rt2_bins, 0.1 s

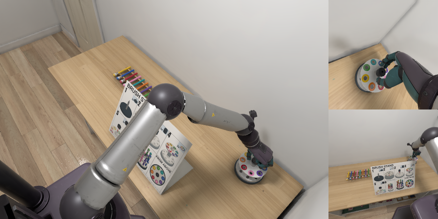R 683 -183 948, -2 1 -100, 43 -90 -2, 38, tips 15 20 125, 24 73 125, 7 73 125, -10 40 62, -21 39 58. Base. Camera 114 -273 1836, 39 48 -79, 78 -63 0

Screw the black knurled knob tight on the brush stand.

0 128 128 128 127 128 161 156 128 128 128 128 128 128 128 128 128 128 128 129 128 128 128 128 128 128
